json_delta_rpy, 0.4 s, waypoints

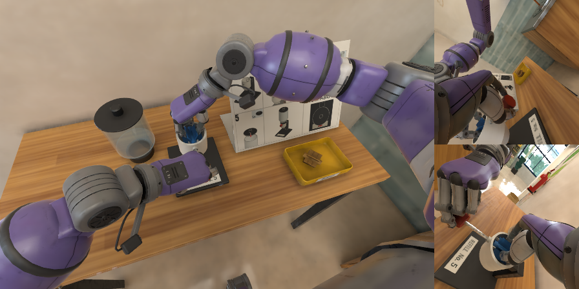R 439 -83 982, 11 -1 -99, 9 100 0, 5, tips 15 33 124, 16 61 125, 7 45 62, -10 42 56. L 319 -69 967, 35 -33 -88, 8 94 -33, 14, tips 17 -27 124, 17 -67 126, 6 -45 63, -10 -43 55. Base. Head -22 55. Camera 120 -27 1374, 54 -21 -82, -37 -93 0

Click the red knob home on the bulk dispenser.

{"right": {"position": {"x": 0.0, "y": 0.0, "z": 0.1}, "grip": 0.10, "thumb": {"thumb_x": 0.2, "thumb_y": -3.7, "thumb_z": 0.2}, "index": {"index_x": -0.1, "index_y": 3.8, "index_z": 0.3}, "middle": {"middle_x": 0.0, "middle_y": 0.0, "middle_z": -0.1}, "ring": {"ring_x": 0.0, "ring_y": 0.0, "ring_z": -0.1}}, "left": {"position": {"x": 0.1, "y": 0.0, "z": 0.1}, "rotation": {"roll": 0.0, "pitch": 0.0, "yaw": 0.1}, "grip": 0.00, "thumb": {"thumb_x": 4.4, "thumb_y": -33.0, "thumb_z": -14.0}, "index": {"index_x": 3.8, "index_y": 35.1, "index_z": -16.0}, "middle": {"middle_x": 0.0, "middle_y": -0.1, "middle_z": 0.0}, "ring": {"ring_x": 0.0, "ring_y": 0.4, "ring_z": 0.3}}, "base": {"forward": -0.1, "left": -0.1, "turn_left": 0.0}}
